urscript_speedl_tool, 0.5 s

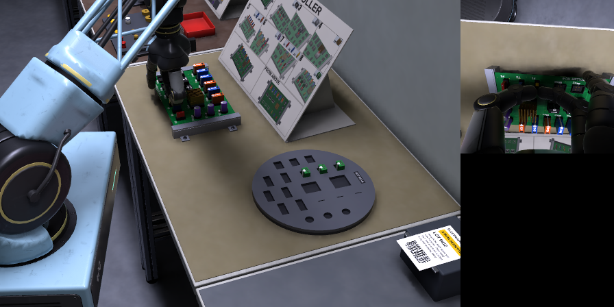R -143 875 1332, 1 100 -2, -34 2 94, 0, tips 0 -13 158, 30 94 176, 0 10 160, -30 96 176. Camera 919, 0 62 79, 100 0 0

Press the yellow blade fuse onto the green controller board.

speedl(in_tool([-0.001, -0.004, -0.030, 0.00, 0.00, 0.00]), a=5)
rq_move(241)
set_thumb([0.000, -0.010, 0.000])
set_index([0.000, 0.017, -0.009])
set_middle([0.000, 0.011, 0.001])
set_ring([0.000, 0.017, -0.009])
